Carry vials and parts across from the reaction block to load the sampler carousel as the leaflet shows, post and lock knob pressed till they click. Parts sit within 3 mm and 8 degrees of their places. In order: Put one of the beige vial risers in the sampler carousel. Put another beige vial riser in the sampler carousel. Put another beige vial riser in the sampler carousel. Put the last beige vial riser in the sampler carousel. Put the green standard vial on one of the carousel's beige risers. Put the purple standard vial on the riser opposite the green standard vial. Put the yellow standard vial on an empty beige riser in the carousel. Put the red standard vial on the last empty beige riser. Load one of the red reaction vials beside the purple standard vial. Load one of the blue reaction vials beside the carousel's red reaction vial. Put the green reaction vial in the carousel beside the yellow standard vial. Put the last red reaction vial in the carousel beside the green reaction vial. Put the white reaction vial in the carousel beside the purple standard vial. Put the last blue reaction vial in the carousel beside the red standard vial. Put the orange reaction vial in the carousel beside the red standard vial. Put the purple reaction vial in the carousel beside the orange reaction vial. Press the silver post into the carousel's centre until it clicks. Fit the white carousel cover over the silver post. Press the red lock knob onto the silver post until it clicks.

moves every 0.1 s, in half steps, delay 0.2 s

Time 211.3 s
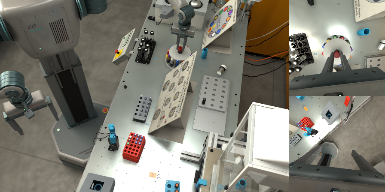C557 R400741376499600500410499457128e316674362 L558812542499600501596501472024e507717603

L496488501
L496478499
L496474499
L496476499
hold
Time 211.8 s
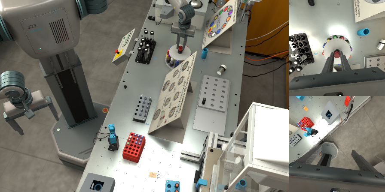C557 R400741376499600500410499457128e316674362 L558811542499600501596501472024e507716603

hold
hold
hold
L500504502
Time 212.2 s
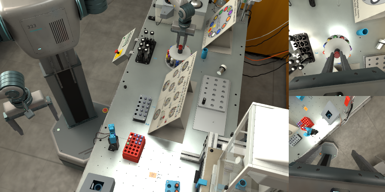C557 R400741376499600500410499457128e316674362 L558809542499600501596501472024e506715604

L501512504e503510496
L501520504
L499522504
L497524504
L497524504
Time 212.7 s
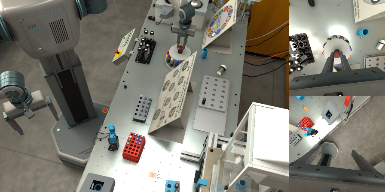C557 R400741376499600500410499457128e316674362 L559811542499600501596501472024e507716603

L498524502
L498526502
hold
hold
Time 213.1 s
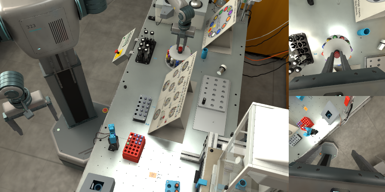C557 R400741376499600500410499457128e317673362 L558813542499600501596501472024e507717603

hold
hold
hold
hold
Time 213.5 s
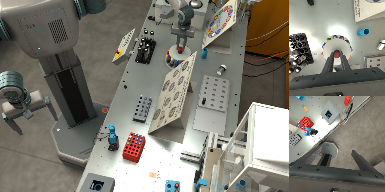C557 R400742376499600500410499457128e317674362 L558813542500600501596501472024e508717603

L499520504
L499514504
L499506504e496508501
L499500504
L497494504
L497490506
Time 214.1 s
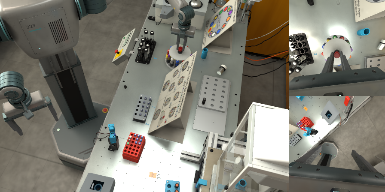C557 R400742376499600500410499457128e317674362 L558813542499600501596501472024e508717603

hold
hold
hold
hold
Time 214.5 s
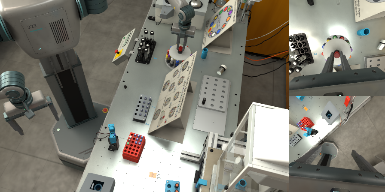C557 R401741376499600500410499457128e316674362 L558812542499600501596501472024e506717603

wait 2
L497490504
L497482504
L495478503
L495478503
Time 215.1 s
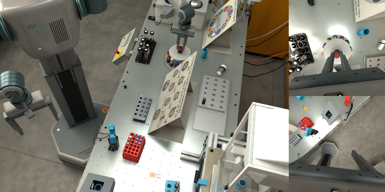C557 R400741376499600500410499457128e316673362 L558812542499600500596501472024e506717603

hold
hold
hold
hold
